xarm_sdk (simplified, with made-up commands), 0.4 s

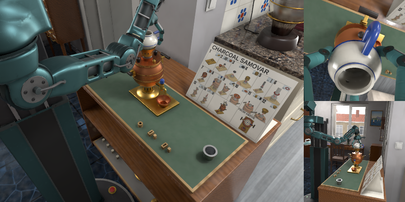R -154 537 317, -2 5 -100, 98 -18 -3, 90, tips 0 -53 152, 46 27 152, -46 26 152. Base. Camera 563 -23 778, -57 47 -67, 63 77 0
arm.set_servo_cartesian([-153.7, 536.7, 317.2, -178.1, -2.5, 79.3])
arm.set_gripper_position(515)
arm.move_thumb(0.0, -53.3, 152.1)
arm.move_index(46.2, 26.7, 152.2)
arm.move_middle(-45.5, 26.3, 152.0)
base.move(0.0, 0.0, 0.0)

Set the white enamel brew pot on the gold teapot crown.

arm.set_servo_cartesian([-153.8, 536.9, 317.2, -178.0, -2.4, 79.3])
arm.set_gripper_position(623)
arm.move_thumb(0.0, -64.3, 152.1)
arm.move_index(53.6, 30.9, 152.1)
arm.move_middle(-54.7, 31.9, 152.0)
base.move(-0.1, 0.0, 0.0)
